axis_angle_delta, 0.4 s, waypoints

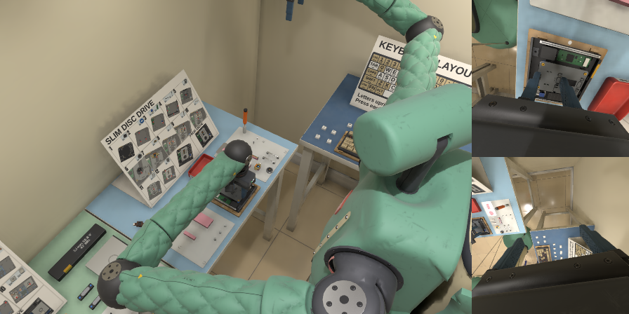R 543 -718 1225, 0 0 -100, 0 -100 0, 110. L 499 -164 830, 0 0 -100, 99 -11 0, 39. Camera 174 535 1978, 27 -57 -78, -90 -44 0

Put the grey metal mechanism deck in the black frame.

left position: 0.0 0.0 -0.4; gripper: 3.7
